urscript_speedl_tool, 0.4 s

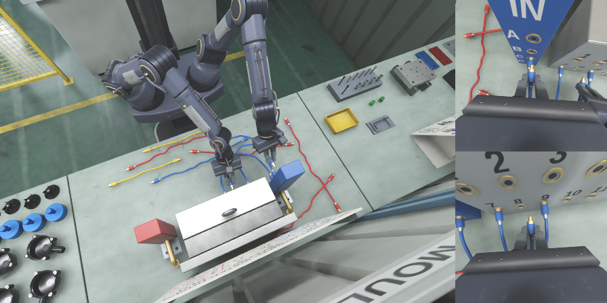R 20 939 254, 17 87 -47, -94 0 -34, 15. L 179 854 324, 22 87 -44, -89 0 -45, 15. Base. Camera 1019, 1 92 38, 100 -1 0

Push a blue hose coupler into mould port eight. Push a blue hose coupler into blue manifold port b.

speedl(in_tool([-0.010, -0.032, 0.022, 0.05, -0.01, -0.08]), a=5) # right
rq_move(255) # right
speedl(in_tool([0.000, -0.016, 0.014, -0.06, -0.01, 0.09]), a=5) # left
rq_move(254) # left
set_base([0.000, 0.000, 0.000])
